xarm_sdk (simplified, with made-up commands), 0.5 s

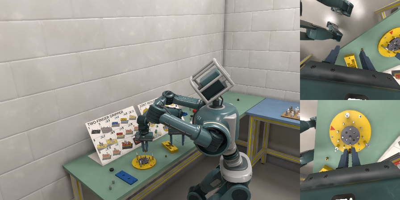R 468 21 82, 0 -1 -100, 100 8 0, 11. L 262 -22 120, 1 0 -100, 98 19 1, 62. Base. Camera 63 1309 861, 25 -92 -31, -97 -24 -6
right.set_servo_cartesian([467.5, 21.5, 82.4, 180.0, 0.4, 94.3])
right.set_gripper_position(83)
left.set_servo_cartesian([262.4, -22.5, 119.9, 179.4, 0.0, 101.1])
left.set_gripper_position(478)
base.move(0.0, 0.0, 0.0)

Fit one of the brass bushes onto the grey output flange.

right.set_servo_cartesian([468.4, 24.7, 69.3, 180.0, 0.4, 94.4])
right.set_gripper_position(0)
left.set_servo_cartesian([262.3, -22.6, 119.9, 179.4, 0.0, 101.1])
base.move(0.1, 0.0, 0.0)
